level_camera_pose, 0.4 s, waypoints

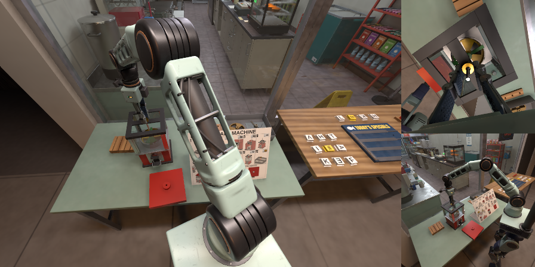R -272 510 550, 0 100 0, 8 0 100, 25. Base. Camera 823, 0 75 66, 100 0 0
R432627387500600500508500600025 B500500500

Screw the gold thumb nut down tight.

R432627387500600500501500600036
